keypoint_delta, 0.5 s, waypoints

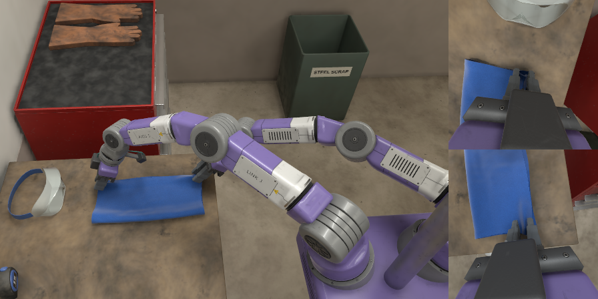R -34 1036 771, -58 81 -8, -13 0 99, 18. L -326 1040 736, -40 92 -5, -12 1 99, 18. Camera 1974, 4 76 65, 100 -5 0

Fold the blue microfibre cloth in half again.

R626410533491503560526504557 L500447463543501572477501532
